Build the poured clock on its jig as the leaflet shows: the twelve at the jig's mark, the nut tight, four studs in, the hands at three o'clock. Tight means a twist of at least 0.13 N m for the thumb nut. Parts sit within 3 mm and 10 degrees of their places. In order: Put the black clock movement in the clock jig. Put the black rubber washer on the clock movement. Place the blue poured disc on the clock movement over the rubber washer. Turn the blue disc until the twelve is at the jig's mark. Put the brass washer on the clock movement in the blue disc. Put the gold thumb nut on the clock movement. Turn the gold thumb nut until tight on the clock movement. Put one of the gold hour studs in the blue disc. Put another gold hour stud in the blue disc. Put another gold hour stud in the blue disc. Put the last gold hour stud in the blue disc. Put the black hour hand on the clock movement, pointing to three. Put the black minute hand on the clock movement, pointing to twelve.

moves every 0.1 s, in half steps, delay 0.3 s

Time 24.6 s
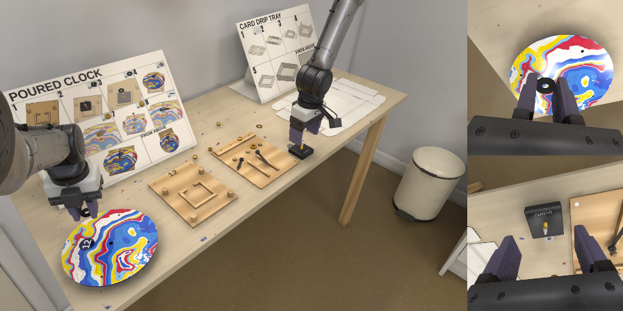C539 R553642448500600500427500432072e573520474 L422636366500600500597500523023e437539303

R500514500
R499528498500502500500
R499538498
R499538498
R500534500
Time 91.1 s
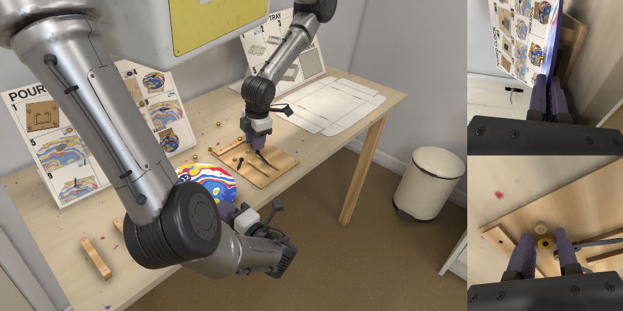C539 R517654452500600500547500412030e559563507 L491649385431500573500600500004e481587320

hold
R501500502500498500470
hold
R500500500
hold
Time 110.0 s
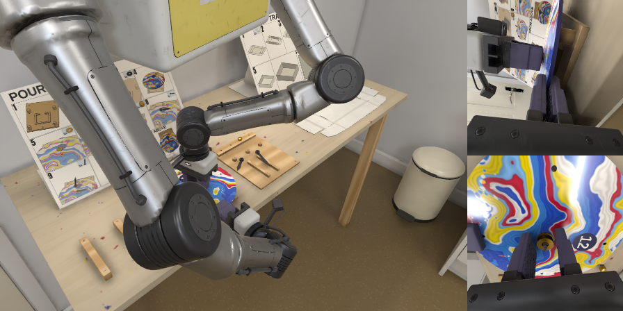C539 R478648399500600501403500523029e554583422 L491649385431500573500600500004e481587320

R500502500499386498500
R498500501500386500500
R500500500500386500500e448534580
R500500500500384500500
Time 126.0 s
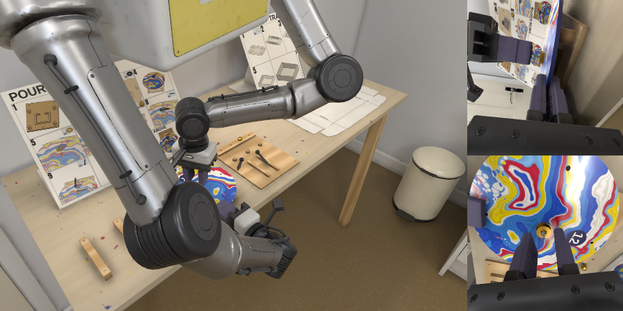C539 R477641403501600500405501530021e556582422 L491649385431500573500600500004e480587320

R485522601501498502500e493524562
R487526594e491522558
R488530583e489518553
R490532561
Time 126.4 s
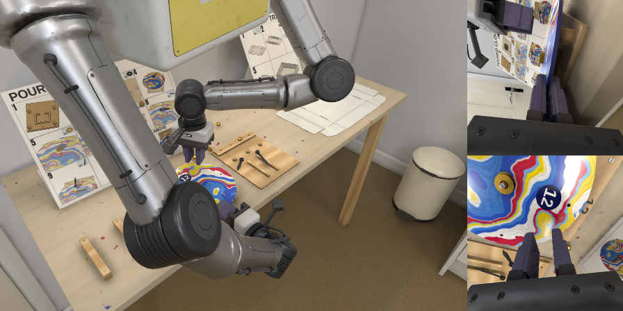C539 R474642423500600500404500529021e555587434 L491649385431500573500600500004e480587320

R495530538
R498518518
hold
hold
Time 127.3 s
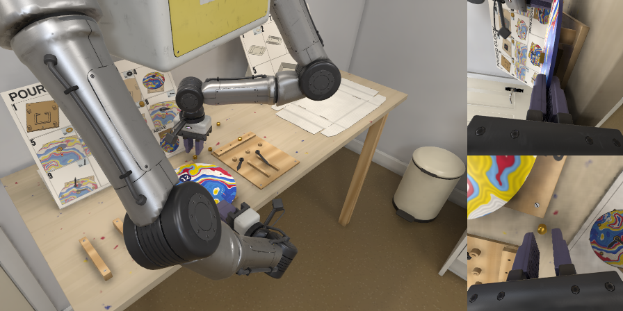C539 R472650440500600500404500529021e553590443 L491649385431500573500600500004e481587320

R501516502
R500512500
R500508500
hold
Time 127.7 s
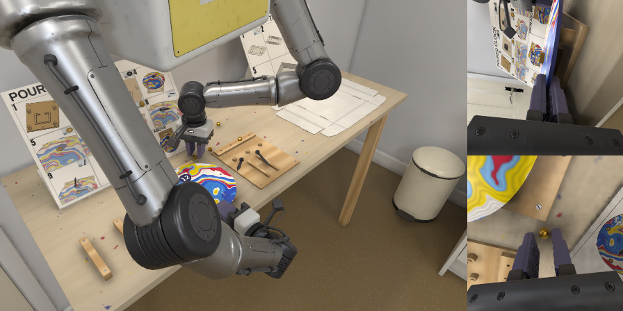C539 R473654440500600500404500529021e553590443 L491649385431500573500600500004e481587320

hold
R498498501502498499479
hold
R500500500500500500500
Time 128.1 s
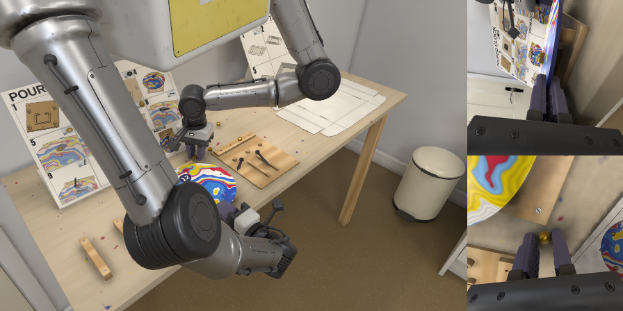C539 R473655440500600500404500529021e553590443 L491649385431500573500600500004e481587320

hold
hold
hold
hold
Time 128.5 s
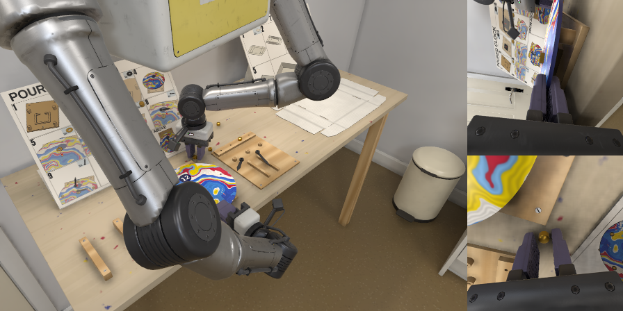C539 R473655440500600500404500528016e553590443 L491649385431500573500600500004e481587320

hold
R497480497
R494462489
R488448466e497498480
R480448445e487502464
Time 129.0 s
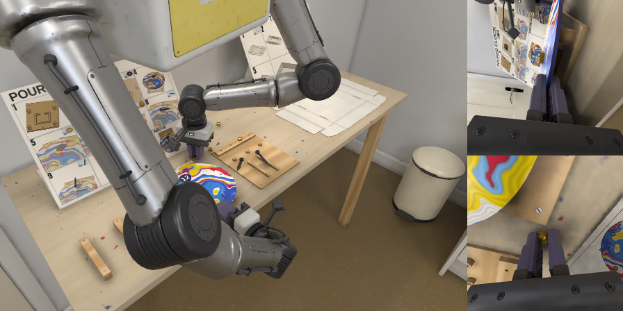C539 R473654440500600500404500528012e553590443 L491649385431500573500600500004e481587320

R473452427e478504451
R471462421
R471480421
R477500430
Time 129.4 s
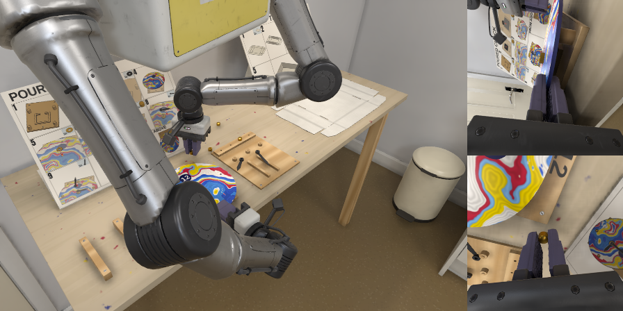C539 R469644430500600500404500528012e551590436 L491649385431500573500600500004e481587320

R486516456
R496524482
R500520500
R501510502
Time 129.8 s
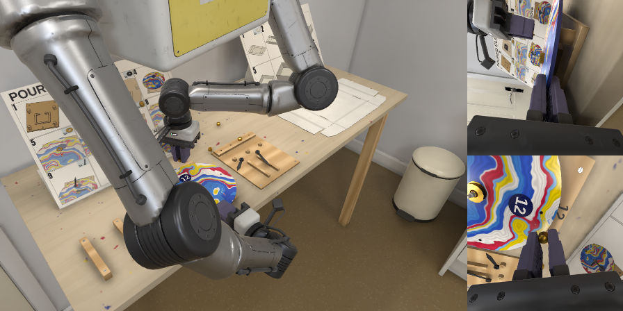C539 R465642416500600500404500528012e546590426 L491649385431500573500600500004e480587320

R501504502
hold
hold
hold
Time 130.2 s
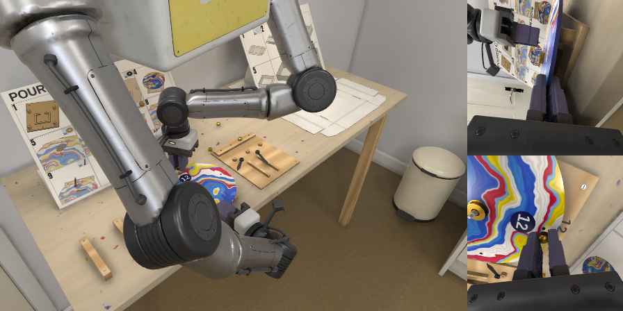C539 R465645416500600500404500528012e546590426 L491649385431500573500600500004e481587320

R500502500
R500506500
R497510499
R498512501e496504508
R498512501
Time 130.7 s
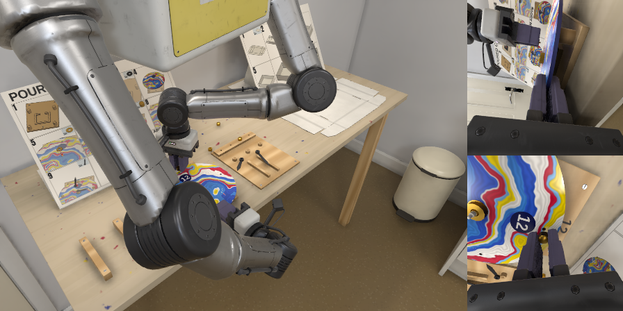C539 R465646416500600500404500528012e546591426 L491649385431500573500600500004e481587320

R500510500
R499508498
R499508498
R500508500
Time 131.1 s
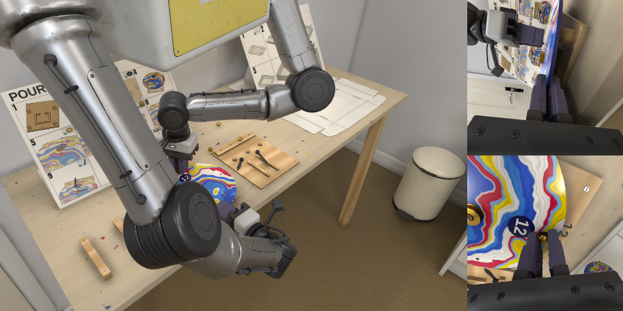C539 R465648416500600500404500528012e545591427 L491649385431500573500600500004e481587320

R500500500 L500500500500500500500
hold
hold
hold
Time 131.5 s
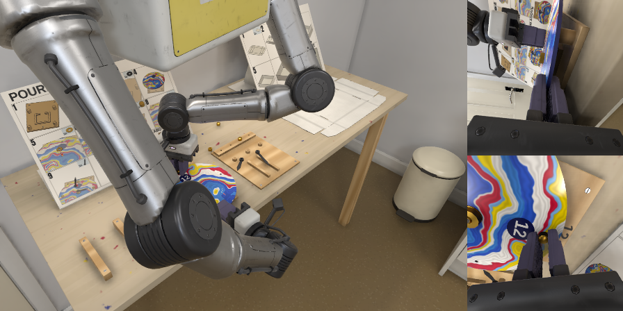C539 R465649416500600500404500528012e545591427 L491649385431500572500600500004e481587320

hold
hold
R500500500500500500515
R499500498500500500508
hold
hold
R500500500
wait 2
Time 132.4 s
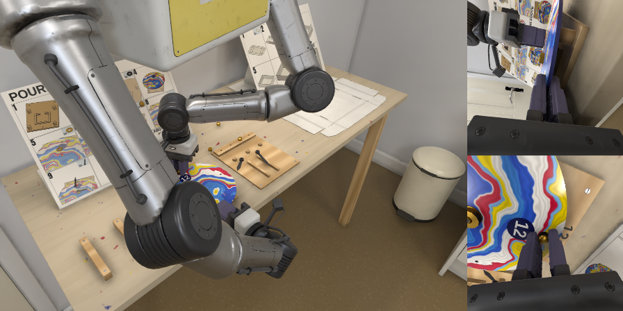C539 R465649416500600500404500528020e545591427 L491649385431500572500600500004e481587320

hold
R501480502500496500500
R503462509500488500500
R517460534500468500500
R529476562500450500500
R537492580500438500500e529506621
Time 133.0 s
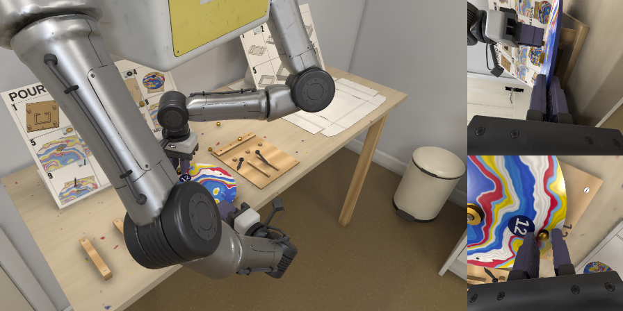C539 R465645416500600500403500525020e546591428 L491649385431500573500600500004e481587320

R538504582500434500500e527498633
R541512583500432500500e526488635
R540516581500432500500e522478630
R538522576502436499500e516472622
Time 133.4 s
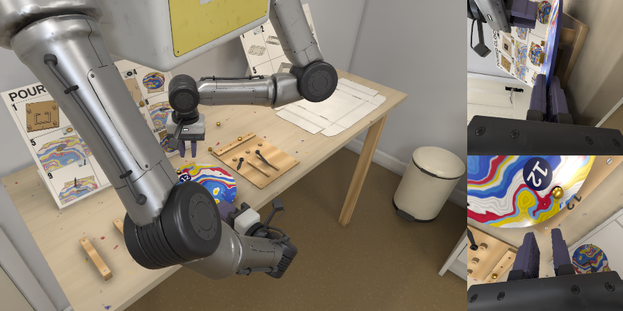C539 R472642431500600500401500485020e551591449 L491649385431500572500600500004e481587320

R532524565500442500500
R523526547500454500500
R515524529500468500500
R507516512500484500500
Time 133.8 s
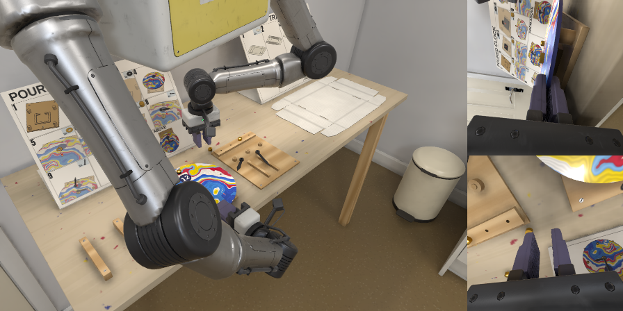C539 R480647447500600501421500439020e555586474 L492649385431500573500600500004e481587320

hold
R502500499
hold
hold
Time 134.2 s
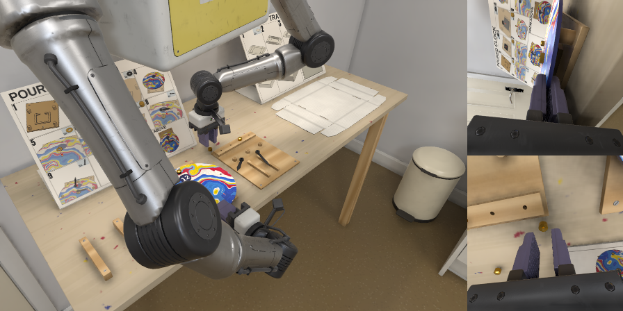C539 R481649450499600501428500431020e555584480 L492649385431500573500600500004e481587320

hold
R498510501
R499520503
R497524503
R499520503
R501516502
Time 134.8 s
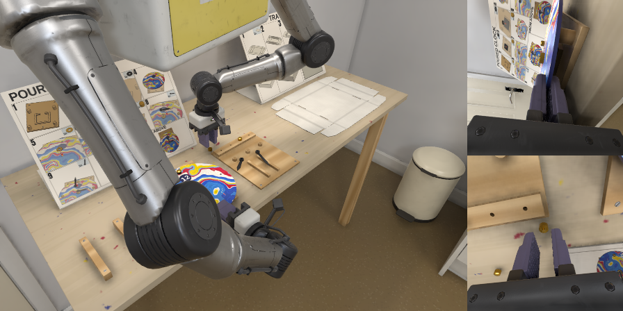C539 R481652450499600501427500431020e555584480 L491649385431500573500600500004e481587320

R500512500
hold
R500502500
hold
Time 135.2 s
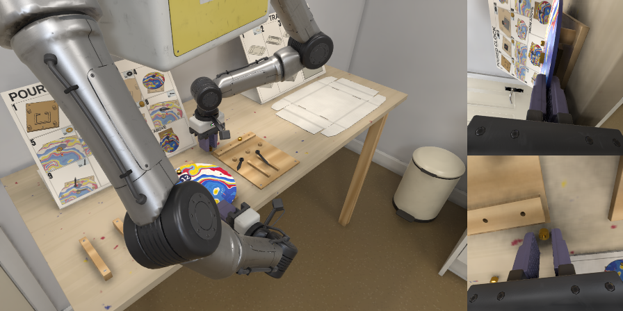C539 R481655451499600501427500431020e554585479 L491649385431500573500600500004e481587320

R500500500500500500480
R500500500
hold
hold
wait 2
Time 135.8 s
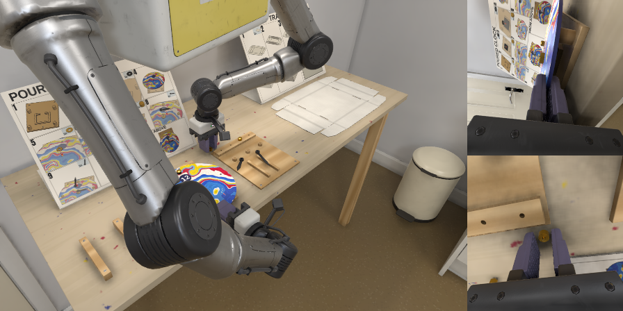C539 R481655451499600501427500431013e554585479 L491649385431500573500600500004e481587320

hold
hold
L500500500500500500514
L500500500500500500511
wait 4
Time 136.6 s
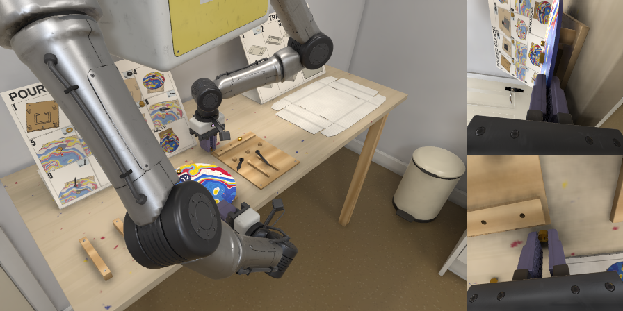C539 R481655451499600501427500431012e554585479 L491649385431500573500600500004e481587320

hold
hold
R500482494489502500500 L515500484500500500507
R500462483477504502500 L531496468501502497500
R502448465456506503500 L534472464501514480500
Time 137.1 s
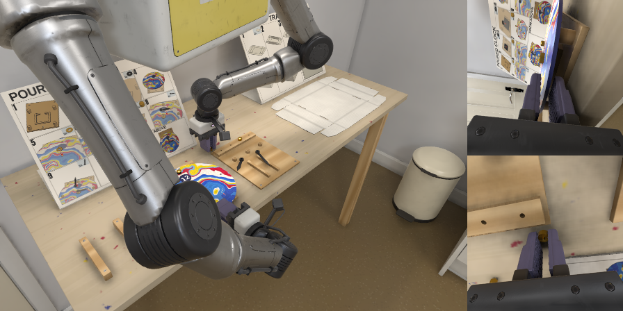C539 R481655451499600501427500431012e554585479 L491649385431500573500600500015e481587320

R504444447438510505500 L522446477502526465500
R501444438431512504500 L502426495501530455500
R500448436431510504500 L488420515501530451500
R502448435430510502500 L480414528500532447500
